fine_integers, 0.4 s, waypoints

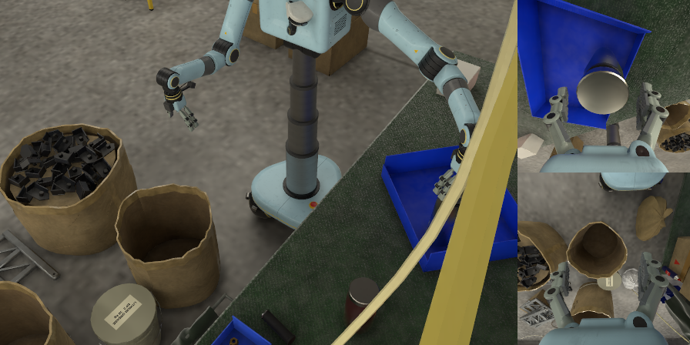R 499 -241 949, -10 0 -100, 0 100 0, 104. L 311 784 1060, -1 0 -100, 86 -51 -1, 104. Camera 1435 962 2251, -51 -45 -74, -62 79 -5
49910,-24091,94900,0,-30417,-16,10400,31093,78430,105978,-27213,-15587,153,10383

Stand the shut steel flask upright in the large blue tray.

49888,-24131,94913,2,-30427,-26,10400,31017,78470,107655,-27222,-15600,168,10271
